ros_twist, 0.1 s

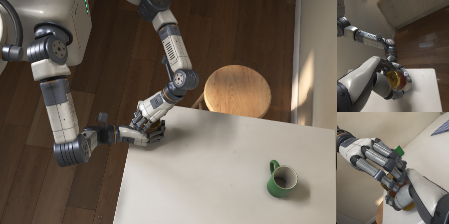R 350 -144 54, 55 81 -19, 83 -56 3, 33, tips 18 22 122, 24 70 123, 5 69 124, -12 72 121, -26 89 109. L 333 -161 100, 0 -1 -100, 84 54 -1, 75, tips 15 -2 124, 21 -92 126, 4 -92 125, -12 -93 122, -27 -94 107. Camera 454 -872 1528, -4 46 -89, 99 15 3

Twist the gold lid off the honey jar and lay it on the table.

right_twist: {linear: {x: 0.000, y: 0.000, z: 0.000}, angular: {x: 0.00, y: 0.00, z: 0.00}}
right_gripper: {position: 0.018}
right_thumb: {thumb_x: 0.000, thumb_y: 0.000, thumb_z: 0.000}
right_index: {index_x: 0.000, index_y: 0.000, index_z: 0.000}
right_middle: {middle_x: 0.000, middle_y: 0.000, middle_z: 0.000}
right_ring: {ring_x: -0.002, ring_y: -0.020, ring_z: 0.001}
right_little: {little_x: 0.000, little_y: 0.000, little_z: 0.000}
left_twist: {linear: {x: 0.000, y: 0.000, z: 0.000}, angular: {x: 0.00, y: 0.00, z: 0.00}}
left_gripper: {position: 0.075}
left_thumb: {thumb_x: 0.000, thumb_y: 0.000, thumb_z: 0.000}
left_index: {index_x: 0.000, index_y: 0.000, index_z: 0.000}
left_middle: {middle_x: 0.000, middle_y: 0.000, middle_z: 0.000}
left_ring: {ring_x: 0.000, ring_y: 0.000, ring_z: 0.000}
left_little: {little_x: 0.000, little_y: 0.000, little_z: 0.000}
